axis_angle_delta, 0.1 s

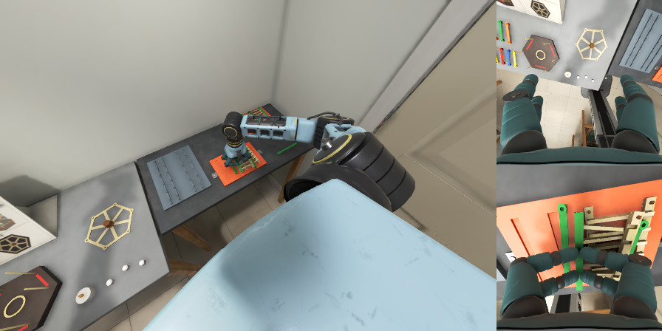R 426 -322 821, 0 0 -100, -37 -93 0, 0, tips 19 -8 109, 19 8 109, -19 8 109, -19 -8 109. L 533 249 1180, 0 0 -100, 0 -100 0, 112, tips 19 66 131, 19 -66 131, -19 -66 131, -19 66 131. Base. Head -47 57. Camera 102 -52 1432, 38 -40 -84, -73 -69 0

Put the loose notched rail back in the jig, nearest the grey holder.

right position: -0.2 -0.2 -0.1; rotation: 0.01 0.03 1.00 2.0; gripper: 0.0; thumb: 0.0 0.4 -0.2; index: 0.0 -0.6 -0.3; middle: 0.0 -0.5 -0.4; ring: 0.0 0.5 -0.4
left position: 0.0 0.0 0.0
base: 0.0 0.0 0.0
head: 0.1 0.0
